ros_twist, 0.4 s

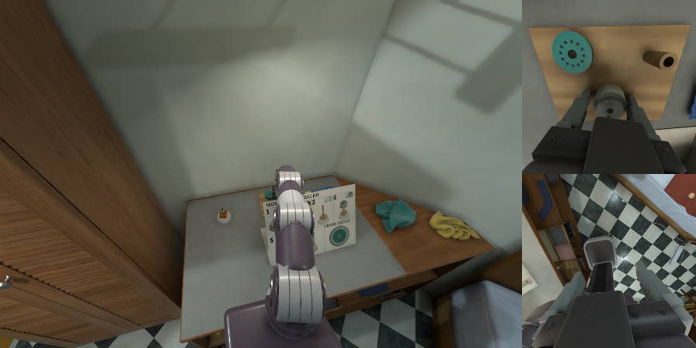R 312 -155 380, 0 0 -100, 0 -100 0, 94. L 207 707 28, 0 0 -100, 96 -29 0, 67. Base. Head 77 43. Camera -41 84 873, 16 71 -68, 98 -22 0

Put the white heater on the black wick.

right_twist: {linear: {x: 0.000, y: 0.000, z: 0.000}, angular: {x: 0.00, y: 0.00, z: 0.00}}
right_gripper: {position: 0.094}
left_twist: {linear: {x: 0.000, y: 0.000, z: -0.001}, angular: {x: -0.01, y: 0.00, z: 0.00}}
left_gripper: {position: 0.063}
cmd_vel: {linear: {x: 0.000, y: 0.000}, angular: {z: 0.000}}
head: {pan: 0.00, tilt: 0.00}
